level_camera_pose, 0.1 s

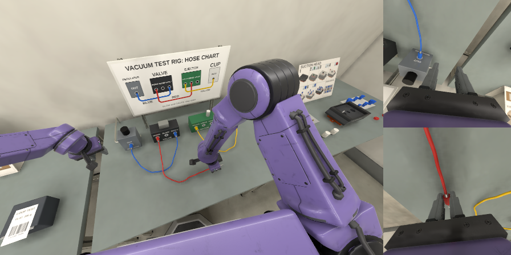R 125 660 275, 29 95 9, -29 0 96, 17. L -412 519 275, -15 95 27, -86 0 -51, 40. Base. Head -10 50. Camera 697, 0 77 64, 100 0 0
R531665319529595509471500596017 L397630319485595527414500449040 B500500500 E500500

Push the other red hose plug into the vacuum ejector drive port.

R531656324527595515450500587000
